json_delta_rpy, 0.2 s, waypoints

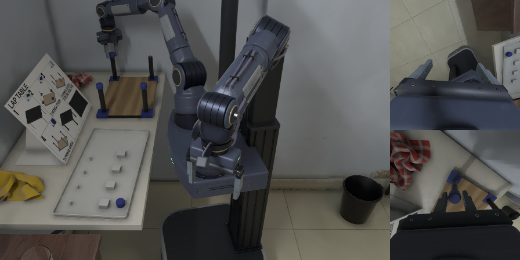R 363 -649 153, 0 0 -100, -91 -41 0, 36. L 124 447 268, 0 0 -100, 78 -62 0, 110. Base. Camera 303 1082 918, -16 -79 -59, -98 20 0

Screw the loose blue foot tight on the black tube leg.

{"right": {"position": {"x": -0.2, "y": -0.7, "z": 0.7}, "rotation": {"roll": 0.0, "pitch": 0.0, "yaw": 31.1}}, "left": {"position": {"x": 0.0, "y": -0.1, "z": 0.1}, "rotation": {"roll": -0.1, "pitch": 0.0, "yaw": 0.0}}, "base": {"forward": 0.2, "left": 0.1, "turn_left": 0.0}}
